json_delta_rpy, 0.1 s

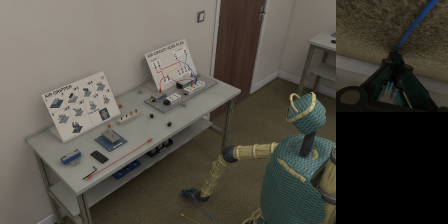R 832 -11 36, 84 1 -54, -1 100 0, 0. Base. Camera -335 1255 2029, 60 -56 -57, -68 -73 0

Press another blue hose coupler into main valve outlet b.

{}
